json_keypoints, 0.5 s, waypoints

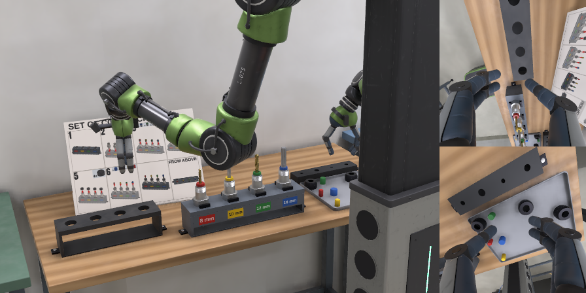R 530 -384 938, 0 1 -100, -47 -88 -1, 53, tips 0 -36 145, 12 34 146, -12 35 147. L 559 367 1057, -1 0 -100, 92 -39 0, 41, tips 0 29 145, 12 -28 147, -12 -29 147. Base. Camera -957 954 1690, 81 -47 -35, -51 -86 -3
{"right": {"points": [529.9, -384.7, 1058.5, 547.3, -351.9, 938.7, 512.8, -416.3, 938.3], "thumb": [0.0, -35.7, 145.3], "index": [11.5, 34.3, 146.5], "middle": [-11.5, 34.7, 146.6]}, "left": {"points": [559.8, 367.6, 1177.0, 587.1, 355.5, 1056.8, 531.1, 379.1, 1057.1], "thumb": [0.0, 29.3, 145.0], "index": [11.5, -28.3, 146.8], "middle": [-11.5, -28.7, 146.6]}, "base": [0.0, 0.0, 0.000]}

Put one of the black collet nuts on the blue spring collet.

{"right": {"points": [519.2, -422.2, 1001.3, 537.7, -391.0, 881.2, 499.8, -453.6, 881.4], "index": [11.5, 34.4, 146.2], "middle": [-11.5, 34.9, 146.1]}, "left": {"points": [559.7, 367.3, 1177.2, 587.1, 355.1, 1057.1, 530.8, 378.9, 1057.4], "thumb": [0.0, 29.4, 145.0], "index": [11.5, -28.6, 146.9], "middle": [-11.5, -29.7, 146.5]}, "base": [-0.2, -0.3, 0.000]}
